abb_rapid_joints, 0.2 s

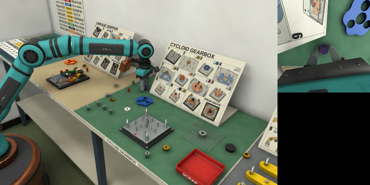R joints 57 34 61 0 84 -142, 569 -775 871, 0 0 -100, -100 8 0, 36. Base. Camera -473 -1258 1498, 77 39 -50, 44 -90 0
MoveAbsJ [56.8,34.2,61.0,0.1,84.4,-142.4], vmax, fine, tool0;
g_MoveTo 36.5;
Set_base [0.0,0.0,0.0];

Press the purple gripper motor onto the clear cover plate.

MoveAbsJ [56.7,34.1,61.1,0.1,84.5,-142.4], vmax, fine, tool0;
Set_base [0.1,0.2,0.0];
